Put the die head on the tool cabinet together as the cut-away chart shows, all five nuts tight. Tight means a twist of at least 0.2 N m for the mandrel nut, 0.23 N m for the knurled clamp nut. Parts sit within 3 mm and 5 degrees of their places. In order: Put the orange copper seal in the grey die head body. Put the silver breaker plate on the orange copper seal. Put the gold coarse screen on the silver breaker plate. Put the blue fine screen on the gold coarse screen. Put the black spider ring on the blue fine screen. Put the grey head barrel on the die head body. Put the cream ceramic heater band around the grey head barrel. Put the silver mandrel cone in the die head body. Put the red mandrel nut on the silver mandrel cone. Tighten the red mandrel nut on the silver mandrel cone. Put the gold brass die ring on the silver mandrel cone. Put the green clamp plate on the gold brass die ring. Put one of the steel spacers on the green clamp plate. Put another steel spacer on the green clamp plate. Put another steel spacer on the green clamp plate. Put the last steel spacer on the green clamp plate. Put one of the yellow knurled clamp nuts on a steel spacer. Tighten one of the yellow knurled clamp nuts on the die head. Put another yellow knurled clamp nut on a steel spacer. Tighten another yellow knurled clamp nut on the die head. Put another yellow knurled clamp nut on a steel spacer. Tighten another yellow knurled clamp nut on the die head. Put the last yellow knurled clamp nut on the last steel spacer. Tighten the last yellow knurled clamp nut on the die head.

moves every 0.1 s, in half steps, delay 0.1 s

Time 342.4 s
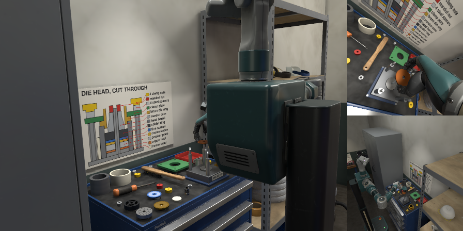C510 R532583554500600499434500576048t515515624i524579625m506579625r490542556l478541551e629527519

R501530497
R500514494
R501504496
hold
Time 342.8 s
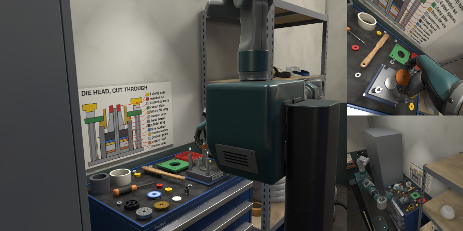C510 R532587554500600500434500575048t515515624i524579625m506579625r490542556l478541551e629528520

hold
hold
R500506494
R502514493501500502500
R502520493
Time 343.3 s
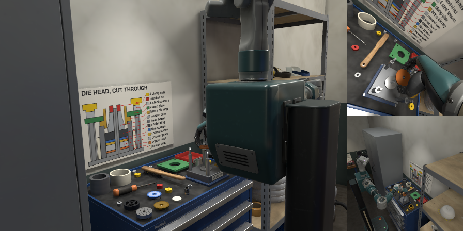C510 R532588554500600500434500575048t515515624i524579625m506579625r490542556l478541551e629528519

R501522496
R501526497
R499530498
R501544496
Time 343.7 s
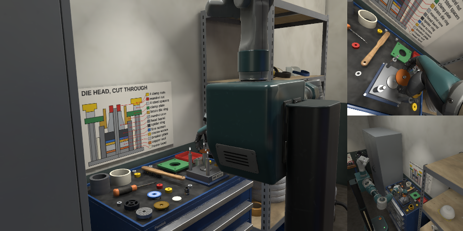C510 R532594554499600500434499575048t515515624i524579625m506579625r490542556l478541551e629528520

R502556495
R505562496
R503558497
R501546496
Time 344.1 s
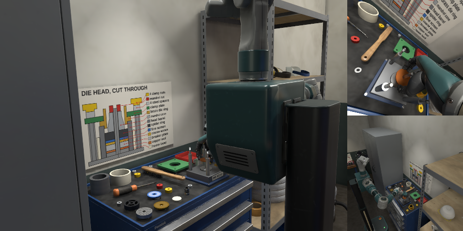C510 R532604554499600500434499575048t515516624i524579625m506579626r490542556l478541551e627528521

R501532496
R501516496
hold
hold
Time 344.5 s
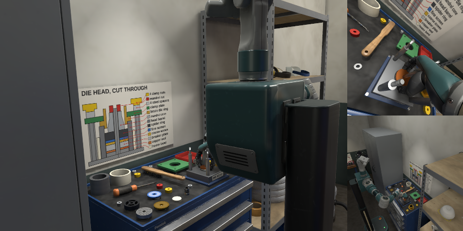C510 R532611554499600500434499575048t515516624i524579625m506579626r490542556l478541551e624529523

R501502496t499510499i499495500m500493499
R501504496t500503500i500498500m500498500
R501502496t500499500i500501500m500501500
R503496497t501499500m500501500
R501476497t500498500i500502500m500502500
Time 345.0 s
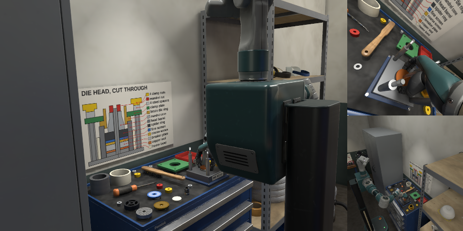C510 R532611554499600500434499575050t515515624i524580626m506580626r490542556l478541551e624529523

R499450496t500498500i500502500m500502500
R498414494t500494500i500505500m500505500r500499501l500499501
R497390492t500494500i500505500r500499504l501497503
R487380483500502500500l501498505
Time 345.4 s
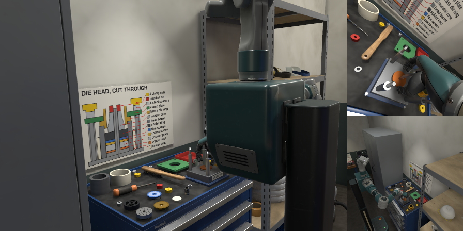C510 R532599554499600500434499575059t515510624i524584626m506585626r490542557l478541551e629529520

R476386470500506500500r500499507
R458408443499514498500
R441438419499520498500t500499500r500499504l500500502
R427480405499524498500r500500502
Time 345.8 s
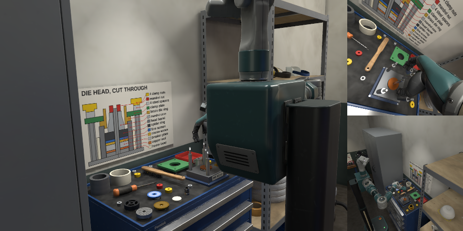C510 R528579548499600500438499579064t515507624i524586626m506586626r490540564l479539556e627526521

R421514401500526500500i500501500m500501500l500500502
R421534401500526500500r500500501
R424540402500526500500l500500502e334482548
R427544399500526500500e323492533
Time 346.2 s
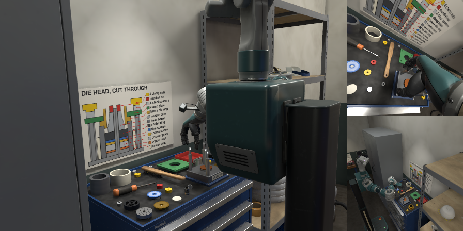C510 R512579528499600500453499588065t515507624i524587626m506587626r490540566l478539558e602520534

R429548398500526500500t500499500e318508515
R429550400499524498500e319526494
R428548403500524500500e327536476
R429548405498526501500e343544462
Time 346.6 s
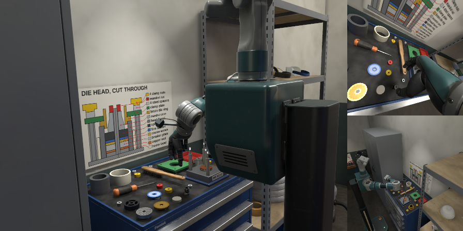C510 R497589508500600501471499596066t515506624i524587626m506587626r490540566l478539559e563521538

R431546404498526501500i500501500m500501500e349528442
R431546404500524500500e357512429
R429542405500524500500e370508420
R432544408500524500500e391526416
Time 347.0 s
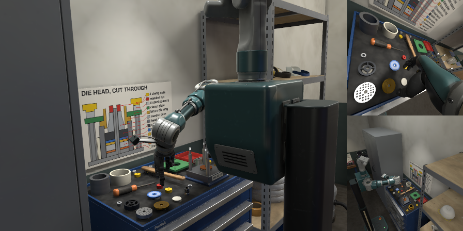C510 R480600486500600501491499600067t515506624i524588626m506588626r490540566l478539559e523527522

R440546418500522500500t500499500e414544421
R460544444498514501500e448544445
R481538473498506501500e477530472
R497526492
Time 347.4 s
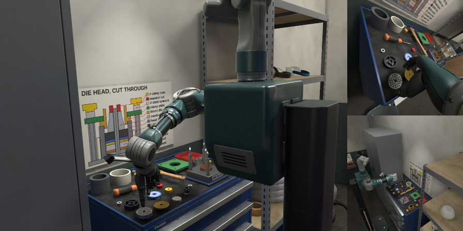C510 R469610472501600500504500600067t515505624i524588626m506588626r490540566l478539559e511535510

R501512497
R501504497501500502500
hold
hold
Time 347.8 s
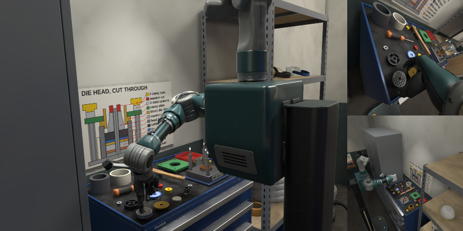C510 R469612472500600500505500600068t515505624i524588626m506588626r490540566l478539559e510536509

hold
R501514502
R501528502
R503534501
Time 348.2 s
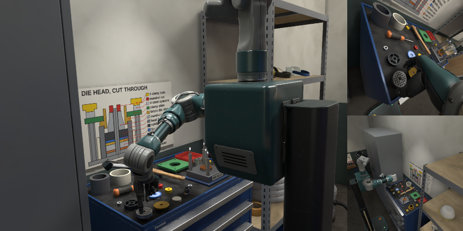C510 R469613472500600500504500600068t515505624i524588626m506588626r490540566l478539559e511537510

R502530499t500503500i500498500m500497500
R502520499t500509500i500493500m500492500
Rt500512500i500489500m500488500
R501502497t500511500i500489500m500493500
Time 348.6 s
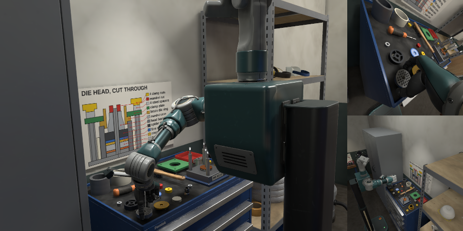C510 R469620472500600500504500600061t515509624i524585626m506585626r490540566l478539559e511540509

Rt500498500i500495500m500498500
Rt500502500i500499500m500497499
Rt501510499i499496499m500494498r500500498l501500498
Rt501518498i499493499m500492498r500500497
Rt501518497i499492499m500492498r500500497l501501497
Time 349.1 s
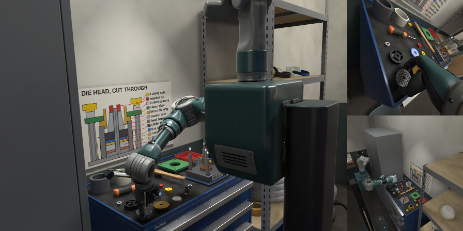C510 R469620473500600500504500600050t515513624i524578625m506578625r490540565l479539558e511541509

R502488499t501519497i499491499m500490498r500500497
R504466501r500500497l501500498
R518450521500496500500r500500497l500500498e522462530
R545446554500488500500r500500497l500500498e551446558
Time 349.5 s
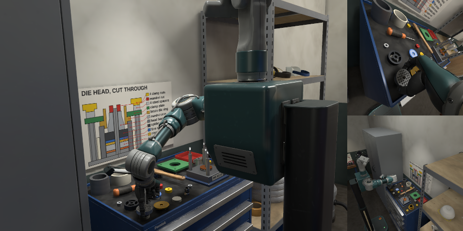C510 R470616473500600500504500600049t515514624i524578626m506578625r490540561l479540555e511539510

R564450583500484500500e583442580
R573454595500482500500r500501497l500501498
R574456597500480500500e617444576
R576456596500480500500e631436567
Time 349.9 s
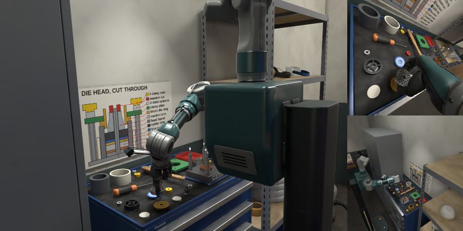C510 R485605493499600500490500600049t515514624i524578626m506578625r491541558l479541553e533525528

R577454593501482497500r499501499l500501499
R576454591501482497500
R574454592502482499500e668462528
R572454593500482500500r500501499l500500499e677470512
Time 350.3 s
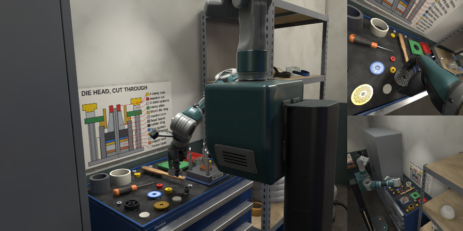C510 R499597511500600500478500598049t515514624i524578626m506578625r490541557l478542552e556517536

R572454593500480500500e685492494
R576454596502480499500e692522477
R579458599502482499500
R579458601502482499500
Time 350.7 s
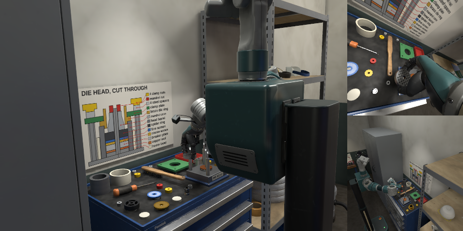C510 R515587531500600500465500594049t515514624i524578626m506578625r490542556l478542551e594515536

R576462596500482500500
R569470590500482500500
R552492566502486499500
R527522533502492499500
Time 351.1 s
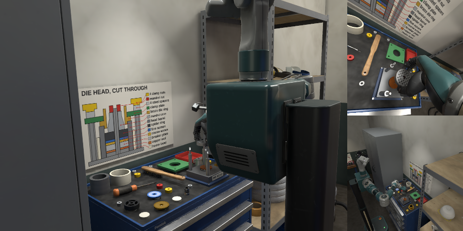C510 R530581552500600499453501588049t515514624i524578626m506578625r490542556l478542551e623524524

R507532506
R499522498
hold
R501500496
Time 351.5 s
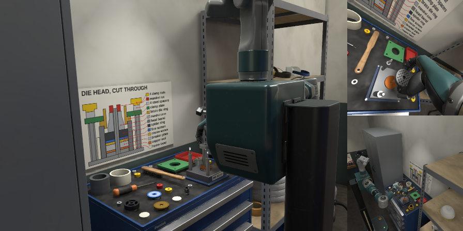C510 R532586554500600500451500587049t515514624i524578626m506578625r490542556l478542551e626526522

hold
hold
hold
R499506496501498502500
R499514498
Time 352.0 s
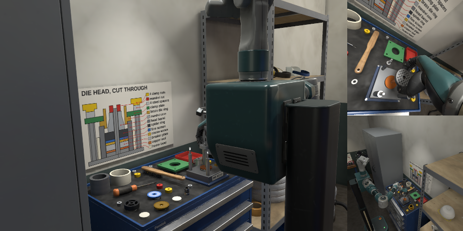C510 R532587554500600500451500587049t515514624i524578626m506578625r490542556l478542551e626526522

R499520498
R499522498
R501524496
R501528497
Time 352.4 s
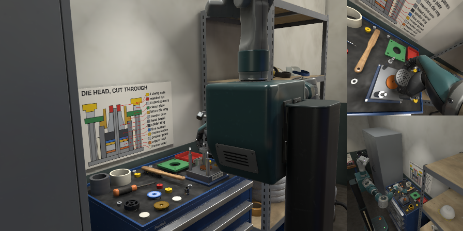C510 R532592554499600500451500587049t515514624i524578626m506578625r490542556l478542551e626527522

R499540498
R499552498
R499556496
R501556496e489510510
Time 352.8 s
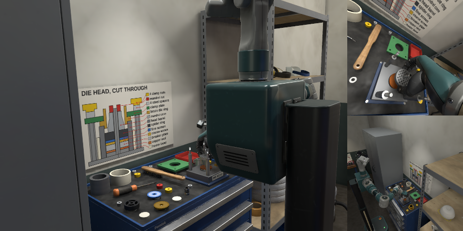C510 R532601555499600500451500587049t515514624i524578626m506578625r490542556l478542551e624527523

R501544497
R501528497
R499512496
hold
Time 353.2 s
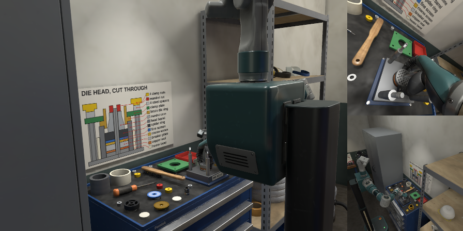C510 R532609555499600500451500587049t515514624i524578626m506578625r490542556l478542551e621528525

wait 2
R501502497t501509499i499495499m500495499
Rt500501500i500500501m500499500
R501500497t500499500i500501500m500501500
R501494496t500499500i500502500m500502500
R501472496t500498500i500502500m500502500
R499444496t500498500i500503500m500503500
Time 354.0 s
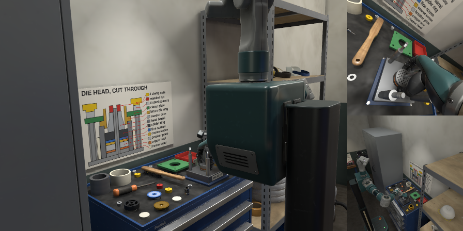C510 R532609555499600500451500587052t514512624i524580626m506580625r490542556l478542551e621528525

R498408494t500495500i500506500m500506500r500500503l500499503
R495382491500502500500r500499504
R483376472500506500500r500497505l501498506
R467390450499510498500i500502500m500502500r500499505
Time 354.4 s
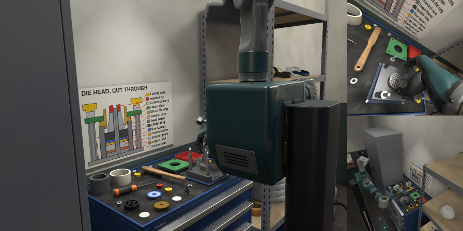C510 R532592554499600500451499587062t514508624i524585626m506585625r490542559l478541553e626528522

R445432424499514498500t501499500r500500504l500500503
R429480405499518498500r500501503l500500502
R424524398499520498500r500500502
R429548398500520500500r500500502l501500501
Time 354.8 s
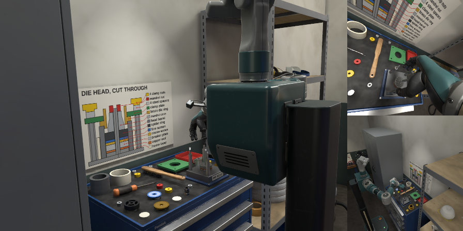C510 R522577540499600500460500592065t515507624i524587626m506587625r490541564l478540558e614522529

R431560399500520500500l501500501e347494543
R434564401500520500500m500501500r500500501e334508529
R435564403500520500500e329526511
R436562402500520500500t500499500i500501500e334540495
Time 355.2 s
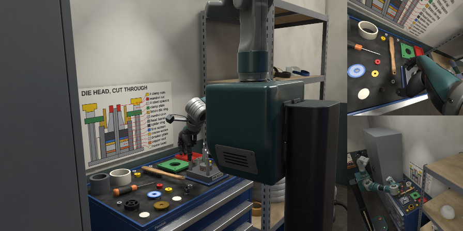C510 R507589520500600500474500596065t515507624i524587626m506587625r490540566l479539559e581520539

R436560402500520500500e342550481
R435560403498520501500e355560464
R435560404498520501500e367562451
R439558414500518500500
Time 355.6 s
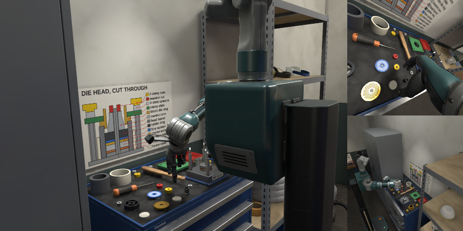C510 R493602500500600500488500599067t515506624i524588626m506588625r490540566l479539559e547530535

R458552439500512500500
R479542467
R493526488
R501512496
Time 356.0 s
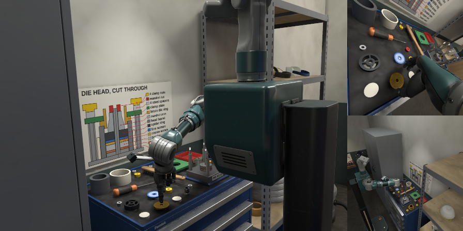C510 R484614487500600500498500600067t515506624i524588626m506588625r490540566l479539559e530542525

hold
R499502496500500500500
R499500496
hold
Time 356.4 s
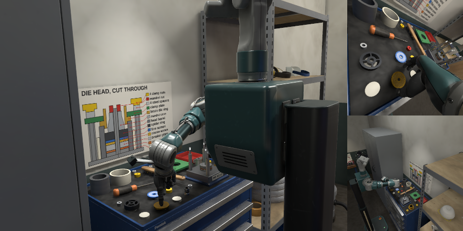C510 R484614487500600500498500600067t515506624i524588626m506588625r490540566l479539559e530542525

R501500496
R500512494
R497524491
R497528491
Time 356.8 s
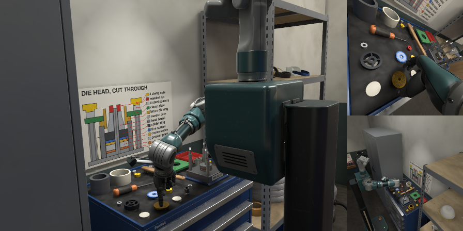C510 R484616487500600500498500600067t515506624i524588626m506588625r490540566l479539559e529544524

R496524495t500503500i500499500m500497500
R499514496t500509500i500493500m500492500
R501506497t500512500i500490500m500488500
Rt500510500i500490500m500493500
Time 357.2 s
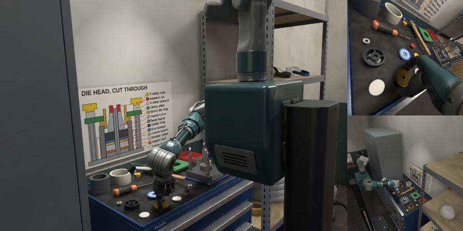C510 R483620486500600500497500600061t515509624i524586626m506584626r490540566l479539559e529546523

Rt500498500i500495500m500499500
Rt500500499i499499499m500498499
Rt500507499i499497499m500495499r500500499l500500499
R501496497t501514498i499496499m500493498r500500497l500500497
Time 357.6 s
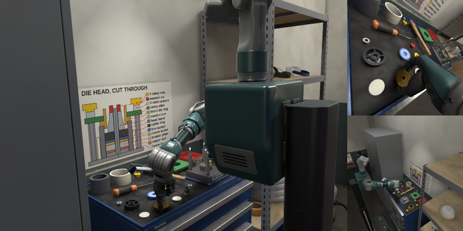C510 R483621486500600500497500600051t515512624i524578626m506579626r490540566l479539559e529546523

R502476499t501516499i500494500e502480506
R507454508500498500500t500515498i500493499m500492498r500500497l501500497e512466515
R528444537500492500500r500500497e545448537
R553442568500486500500i499493499m500491498l501501498
